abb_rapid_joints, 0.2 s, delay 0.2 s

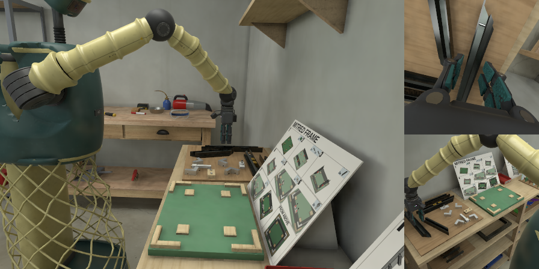R joints 122 -16 36 77 -29 -51 44, 760 241 934, 0 0 -100, -14 99 0, 44. Torso joints 655. Camera 814 -1078 1294, -13 96 -25, 99 14 3
MoveAbsJ [122.3,-15.9,36.1,76.5,-29.3,-51.0,43.9], vmax, fine, tool0;
g_MoveTo 43.8;
Set_torso [654.9];

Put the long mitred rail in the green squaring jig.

MoveAbsJ [119.5,-15.2,37.1,76.4,-33.3,-50.2,46.4], vmax, fine, tool0;
